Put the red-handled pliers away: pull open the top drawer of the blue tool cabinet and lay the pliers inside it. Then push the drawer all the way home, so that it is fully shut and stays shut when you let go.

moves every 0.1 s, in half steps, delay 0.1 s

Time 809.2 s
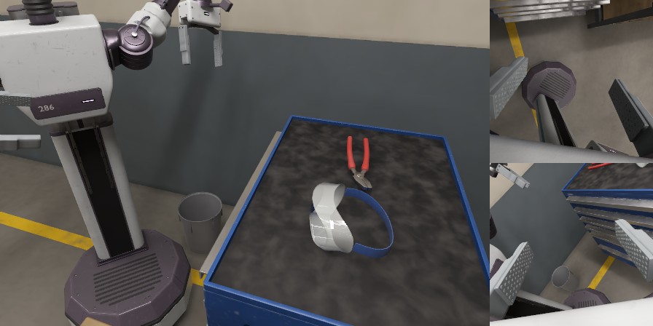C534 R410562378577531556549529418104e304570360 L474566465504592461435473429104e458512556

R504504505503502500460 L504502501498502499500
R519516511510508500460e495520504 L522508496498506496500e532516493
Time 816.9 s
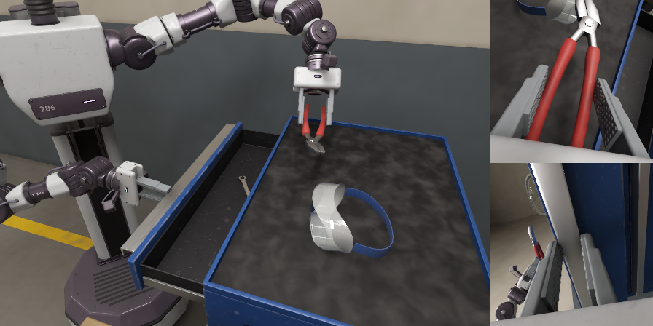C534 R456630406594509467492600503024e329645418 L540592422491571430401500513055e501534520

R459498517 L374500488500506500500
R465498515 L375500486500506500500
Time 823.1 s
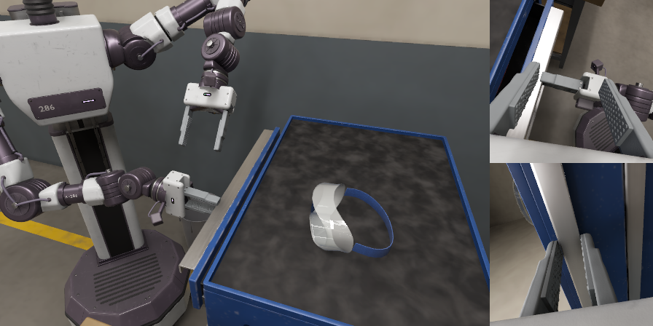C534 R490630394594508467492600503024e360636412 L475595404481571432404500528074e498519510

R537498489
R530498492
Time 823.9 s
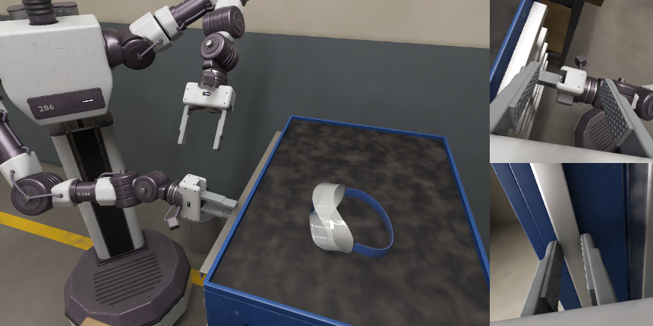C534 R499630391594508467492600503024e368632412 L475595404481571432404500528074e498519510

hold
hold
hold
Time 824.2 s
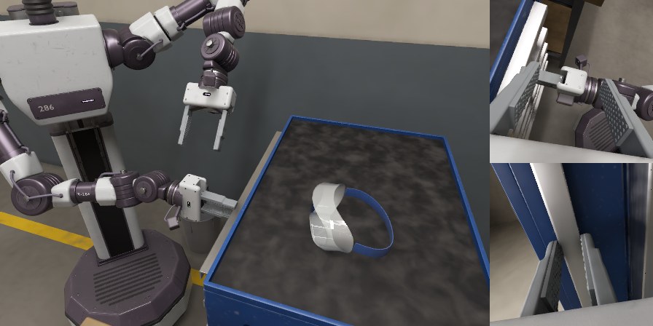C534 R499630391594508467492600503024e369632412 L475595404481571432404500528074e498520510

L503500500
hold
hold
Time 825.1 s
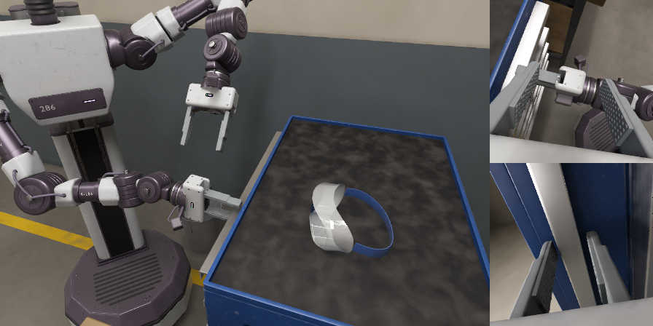C534 R501630391594508468492600503045e370631412 L477595404480571432404500528074e498519510

R494496501
hold
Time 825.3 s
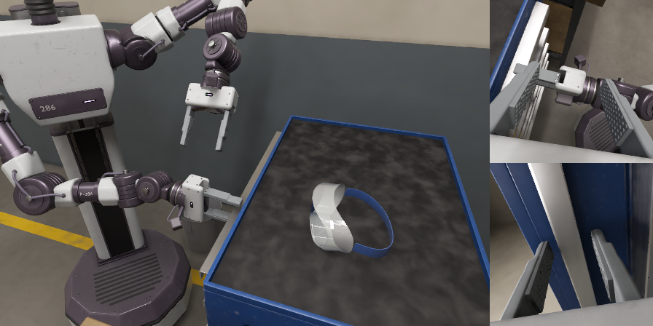C534 R500630390594508467492600503047e369631412 L476595404480571432404500528074e498519510

hold
R499498502
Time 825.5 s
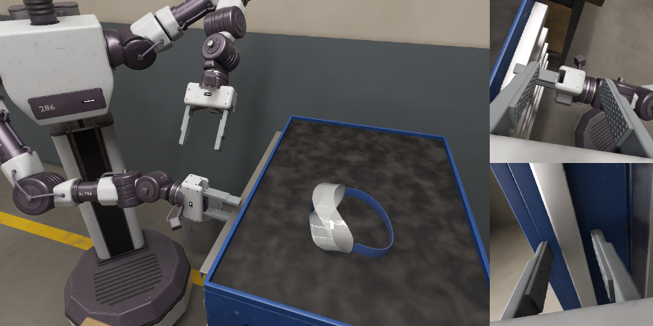C534 R500630390594508467492600503047e369631412 L476595404480571432404500528074e498519510

hold
R493496503 L497498500
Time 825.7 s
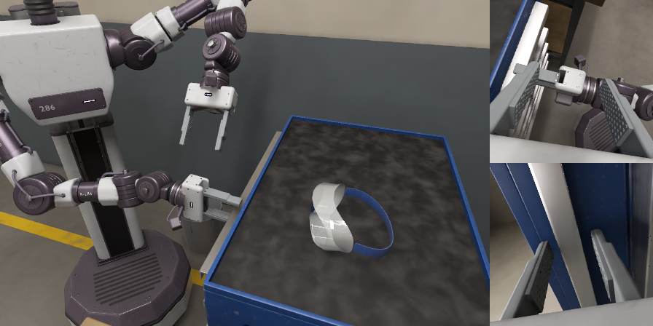C534 R501630390594508467492600503047e369631412 L476595404480571432404500528074e498519510

R478498507
R456500513
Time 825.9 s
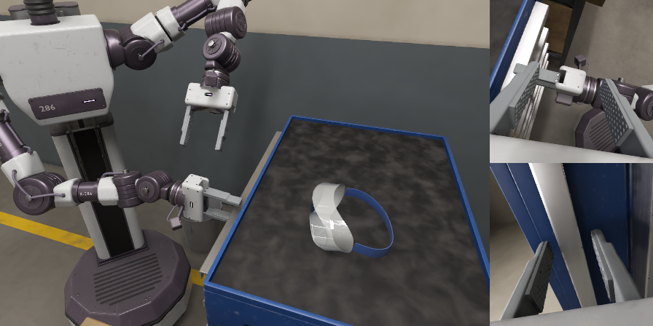C534 R500630391594508467492600503047e368632412 L476595404480571432404500528074e498519510

R436500521
R424496525500500500500
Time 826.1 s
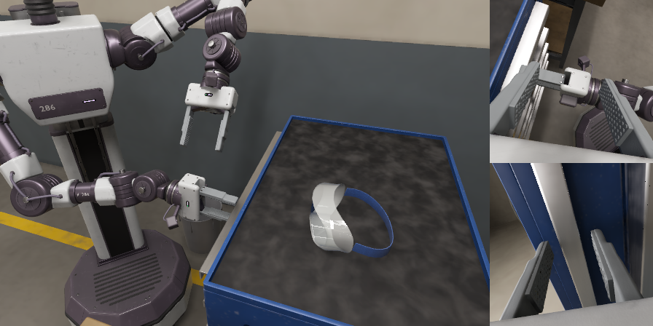C534 R495630392594509467492600503047e363635412 L476595404480571432404500528074e498519510

R422498528
R426498526
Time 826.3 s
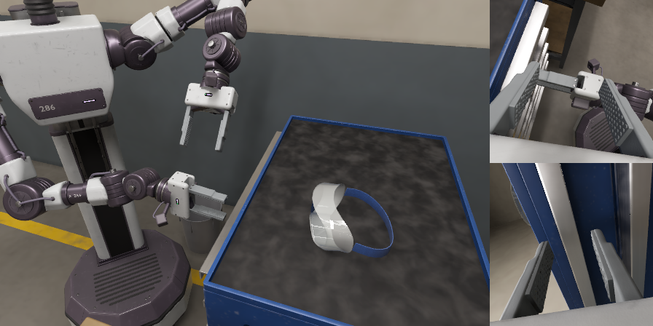C534 R488630395594509468492600503047e356638412 L476595404480571432404500528074e498519510

R436498521
R449498518
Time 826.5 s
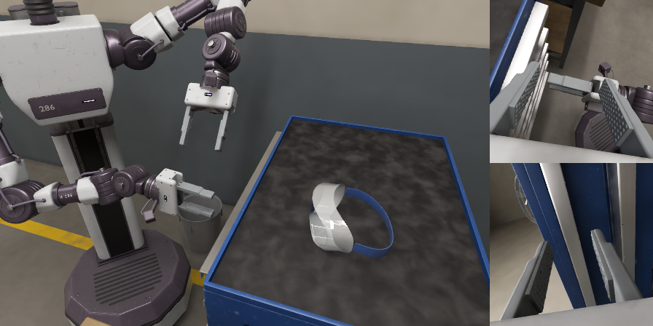C534 R481630397594509468492600503047e350640413 L476595404480571432404500528074e498519510

R469498513
R487498505
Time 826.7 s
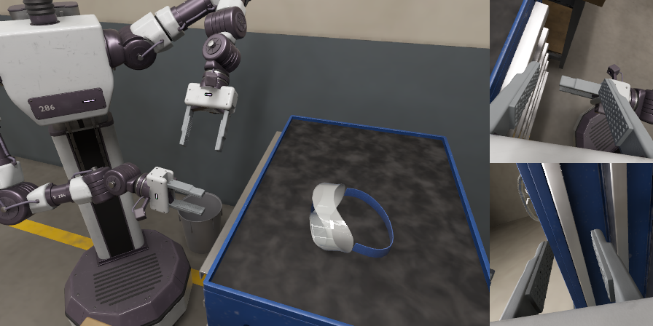C534 R476630399594509468492600503047e347641413 L476595404480571432404500528074e498520510

hold
hold
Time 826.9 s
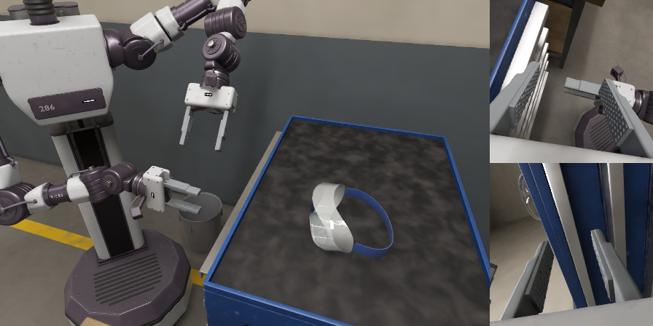C534 R476630399594509468492600503047e347641413 L476595404480571432404500528074e498520510

hold
R497498500
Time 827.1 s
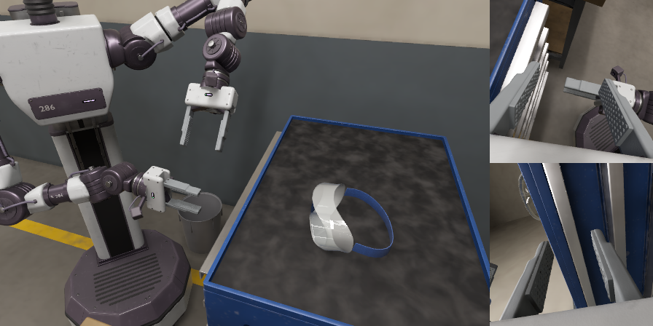C534 R476630399594509467492600503047e347641413 L476595404480571432404500528074e498520510

hold
L496498502
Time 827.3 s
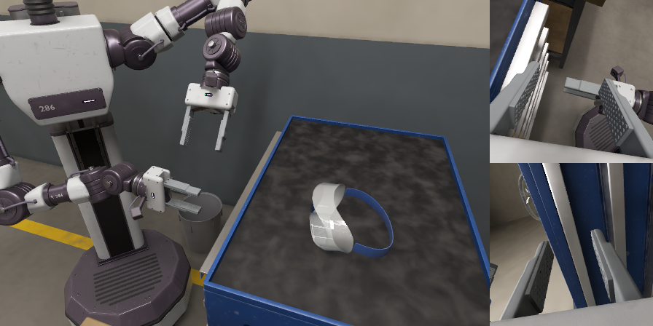C534 R476630399594509467492600503047e347641413 L476595404480571432404500528074e498519510

hold
hold
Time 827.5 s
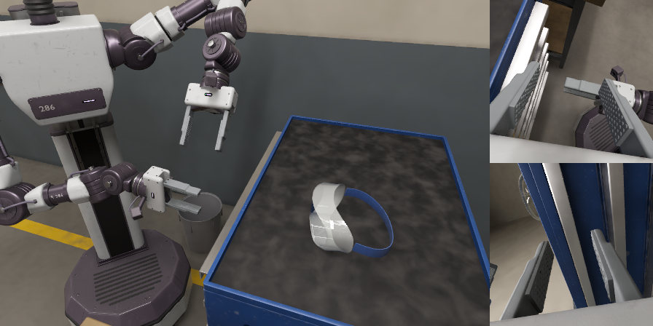C534 R476630399594509467492600503047e347641413 L476595404480571432404500528074e498519510

R497498500
hold
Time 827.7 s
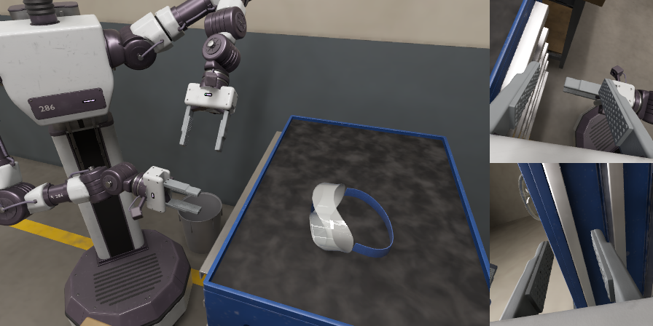C534 R476630399594509467492600503047e347641413 L476595404480571432404500528074e498520510

done
